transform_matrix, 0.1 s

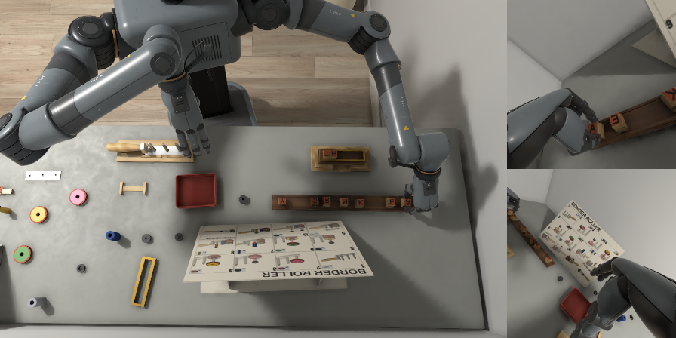R 345 -25 275, 0 0 -100, 100 0 0, 96, tips 17 -13 122, 29 106 123, 6 107 125, -18 107 121. L 632 510 35, 0 0 -100, -100 2 0, 5, tips 15 -30 123, 25 -60 125, 6 -44 69, -13 -40 61. Base. Camera 696 31 1107, -25 6 -97, 25 97 -1
right matrix: 0.000 1.000 0.000 0.345 1.000 0.000 0.000 -0.025 0.000 0.000 -1.000 0.275; gripper: 0.096; thumb: 0.017 -0.013 0.122; index: 0.029 0.106 0.123; middle: 0.006 0.107 0.125; ring: -0.018 0.107 0.121
left matrix: -0.023 -1.000 0.000 0.632 -1.000 0.023 0.002 0.510 -0.002 0.000 -1.000 0.035; gripper: 0.005; thumb: 0.015 -0.030 0.123; index: 0.025 -0.060 0.125; middle: 0.006 -0.044 0.069; ring: -0.013 -0.040 0.061
base: 0.000 0.000 0.000

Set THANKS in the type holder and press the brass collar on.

left matrix: -0.023 -1.000 0.000 0.633 -1.000 0.023 0.002 0.510 -0.002 0.000 -1.000 0.036; gripper: 0.000; thumb: 0.019 -0.042 0.120; index: 0.024 -0.047 0.120; middle: 0.006 -0.044 0.067; ring: -0.013 -0.040 0.059
